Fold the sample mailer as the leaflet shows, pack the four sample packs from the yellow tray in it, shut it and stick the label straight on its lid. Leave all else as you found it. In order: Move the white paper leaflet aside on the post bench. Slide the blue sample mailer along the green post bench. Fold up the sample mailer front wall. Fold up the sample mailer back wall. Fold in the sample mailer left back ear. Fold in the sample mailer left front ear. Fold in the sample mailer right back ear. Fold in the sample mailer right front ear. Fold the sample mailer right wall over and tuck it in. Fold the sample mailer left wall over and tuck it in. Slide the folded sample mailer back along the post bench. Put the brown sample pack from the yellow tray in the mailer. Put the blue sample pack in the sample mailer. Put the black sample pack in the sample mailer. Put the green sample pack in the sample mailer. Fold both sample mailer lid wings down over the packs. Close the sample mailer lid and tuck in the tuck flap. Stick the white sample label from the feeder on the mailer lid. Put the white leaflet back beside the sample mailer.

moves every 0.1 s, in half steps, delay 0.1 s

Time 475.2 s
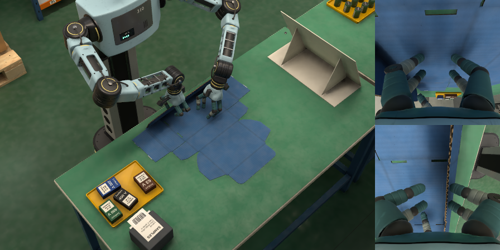C553 R479913585499600499432500574037t519473611i519527611m481526611r481473611e420836543 L513921589466589470566500425048t519533631i519468631m481468631r481533631e537851678

Li500483501
Rm500498499
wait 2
R495498504
R491498511m500499499 Li500482501
R486498515
R483498517
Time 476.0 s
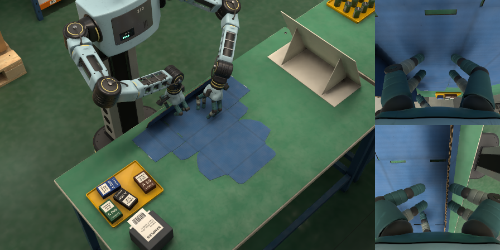C553 R478913586499600499432500574037t519473611i519526611m481526611r481473611e420836543 L513921589466589471566500425048t519532631i519468631m481468631r481533631e537851678

R483500517i500500501 Lt500504500
R483500517m500499500
R489502512
hold
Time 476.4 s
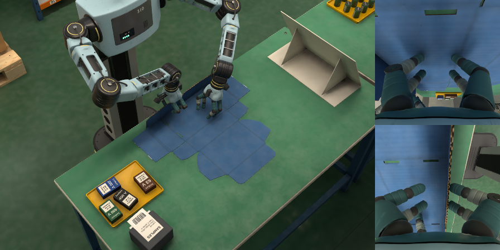C553 R476913589499600499432500574037t519473611i519527611m481526610r481473611e420836542 L513921589466589471566500425049t518533631i519468631m481468631r481533631e537851678

Li500481500
Rm500500501
hold
hold
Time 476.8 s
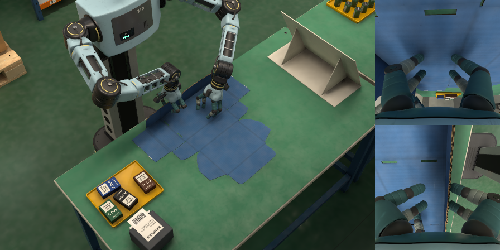C553 R475913589499600499432500574037t519473611i519527612m481527611r481473611e420836542 L513921589466589471566500425050t518533631i519467631m481468631r481533631e537851678

R506500492
R512500487
R517500480i500500499
R519502479
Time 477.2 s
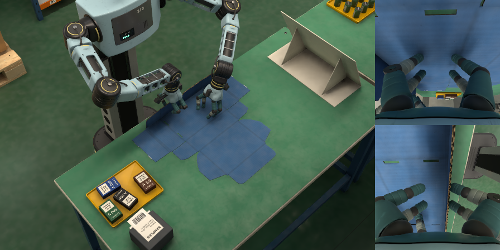C553 R477913588499600499432500574038t519473611i519527612m481527612r481473611e420836542 L513921589466589471566500424051t518533631i519466631m481468631r481533631e537851678

R517504477
R517504480e504494502 Li500483501
R516506481m500498499 Lt500502501
R513506484
